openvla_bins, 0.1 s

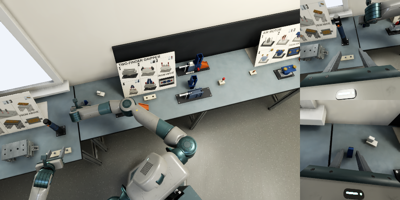R -481 25 1563, -5 -29 96, 100 -7 3, 48. L -556 305 1240, -16 -30 94, 97 -22 10, 71. Base. Camera 1486, 0 -39 -92

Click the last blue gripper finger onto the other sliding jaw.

128 128 131 128 128 128 97 128 128 128 128 128 128 141 128 128 128
